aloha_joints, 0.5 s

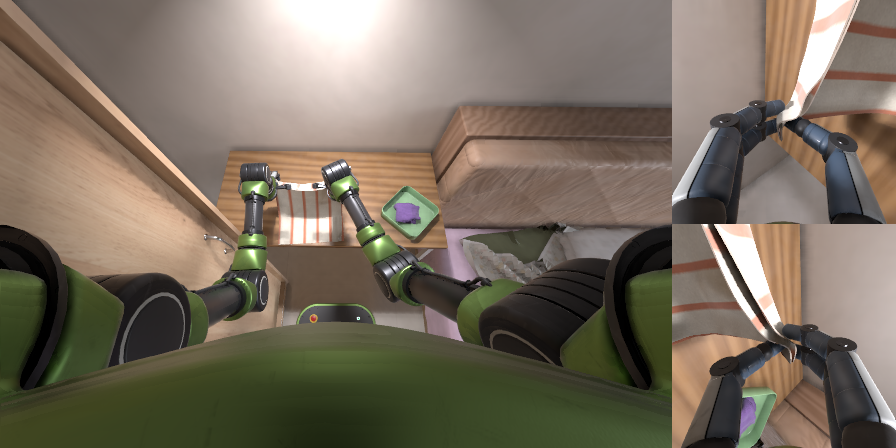R joints -27 17 78 -3 -89 27, 637 -1 990, 73 -1 -68, 68 -1 73, 0, tips 0 -6 141, 12 7 144, -12 6 144. L joints 3 9 88 0 -90 -3, 639 244 983, 73 0 -68, -68 1 -73, 0, tips 0 5 141, 12 -8 144, -12 -7 144. Torso joints 806. Base. Head 0 66. Camera 94 1 1788, 40 0 -91, 0 -100 0
[0.051, 0.158, 1.536, 0.002, -1.568, -0.058, 0.00, 0.000, 0.005, 0.141, 0.012, -0.008, 0.144, -0.012, -0.007, 0.144, -0.464, 0.298, 1.366, -0.054, -1.551, 0.474, 0.00, 0.000, -0.006, 0.141, 0.012, 0.007, 0.144, -0.012, 0.006, 0.144, 0.806, 0.000, 0.000, 0.000, 0.000, 1.152]

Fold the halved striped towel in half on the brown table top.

[0.052, 0.162, 1.508, 0.006, -1.548, -0.059, 0.00, 0.000, -0.010, 0.133, 0.012, 0.005, 0.138, -0.012, 0.006, 0.138, -0.460, 0.317, 1.319, -0.050, -1.532, 0.470, 0.00, 0.000, 0.009, 0.133, 0.012, -0.005, 0.139, -0.012, -0.006, 0.138, 0.806, 0.000, 0.000, 0.000, 0.001, 1.151]
